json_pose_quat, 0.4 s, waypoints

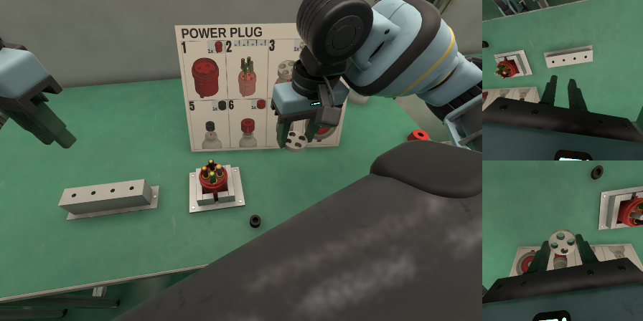R 374 -269 141, 0 -1 -100, 25 97 -1, 49. L 490 110 230, 0 0 -100, 67 74 0, 22. Camera 178 -35 453, 52 -28 -81, -48 -88 0
{"right": {"position": [0.374, -0.269, 0.141], "rotation": [0.001, -0.126, -0.992, 0.003], "gripper": 0.049}, "left": {"position": [0.490, 0.110, 0.230], "rotation": [0.002, 0.357, 0.934, 0.000], "gripper": 0.022}}

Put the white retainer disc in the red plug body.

{"right": {"position": [0.415, -0.110, 0.145], "rotation": [-0.001, -0.169, -0.986, 0.000], "gripper": 0.044}}
